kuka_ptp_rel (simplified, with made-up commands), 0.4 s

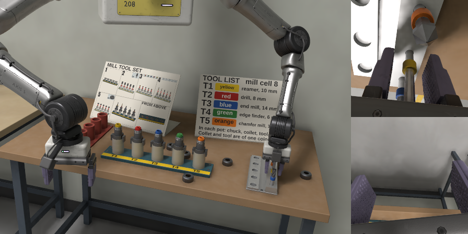R joints 56 46 -89 92 64 -67 66, 482 -270 240, 1 0 -100, -25 -97 0, 94. L joints 12 60 -71 83 49 -38 7, 257 454 59, 1 0 -100, 50 87 0, 38. Torso joints 700. Base. Camera 1295 -259 736, -89 27 -38, 27 96 6

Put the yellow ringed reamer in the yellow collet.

L: GRIP(7.7)
